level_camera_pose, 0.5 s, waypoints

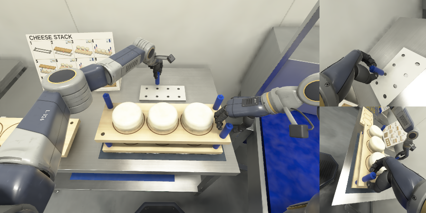R 224 439 259, -2 100 -2, -92 -1 38, 32, tips 15 24 124, 24 70 125, 6 71 125, -10 41 62, -22 40 56. L -14 523 622, 0 100 0, -29 0 -96, 17, tips 15 -31 125, 23 -63 125, 7 -62 126, -10 -42 56, -22 -42 51. Base. Head 0 52. Camera 637, 0 78 62, 100 0 0
R556610315498600498408499538032t500500500i500500500m500500500r500500500l500500500 L496631406500600500471500404017t500500500i500500500m500500500r500500500l500500500 B500500500 E500500

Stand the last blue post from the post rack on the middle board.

R559600318498600498408499539034t500498500i500503500m500502500r500500504l500500502 L496617404500600500471500404002t501485496i499505498m500509496 E501500
